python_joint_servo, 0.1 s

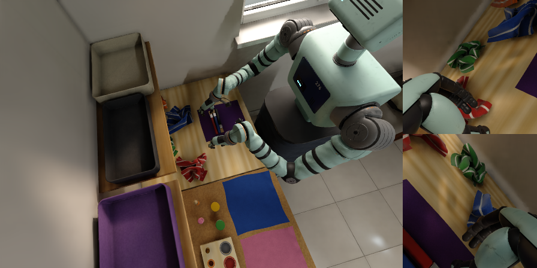R joints 17 22 -20 114 40 -98 58, 461 -177 56, 0 1 -100, 100 7 0, 28, tips 13 19 104, 18 60 105, 3 60 105. L joints 32 12 -31 111 44 -114 69, 466 47 112, 0 1 -100, -98 22 0, 28, tips 13 -19 105, 18 -59 105, 4 -60 106. Torso joints 273. Base. Camera 568 332 955, -4 -40 -92, -96 25 -7
right.servo_j([0.298, 0.391, -0.350, 1.991, 0.697, -1.714, 1.008])
right.gripper.move(0.028)
right.move_thumb(0.013, 0.019, 0.104)
right.move_index(0.018, 0.060, 0.105)
right.move_middle(0.003, 0.060, 0.105)
left.servo_j([0.557, 0.203, -0.542, 1.936, 0.764, -1.987, 1.197])
left.gripper.move(0.028)
left.move_thumb(0.013, -0.019, 0.105)
left.move_index(0.018, -0.059, 0.105)
left.move_middle(0.004, -0.060, 0.106)
torso.move(0.273)
base.move(0.000, 0.000, 0.000)

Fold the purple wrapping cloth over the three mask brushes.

right.servo_j([0.307, 0.411, -0.324, 1.959, 0.691, -1.686, 1.002])
left.servo_j([0.635, 0.229, -0.648, 1.822, 0.754, -1.832, 1.185])
left.gripper.move(0.029)
left.move_index(0.018, -0.060, 0.106)
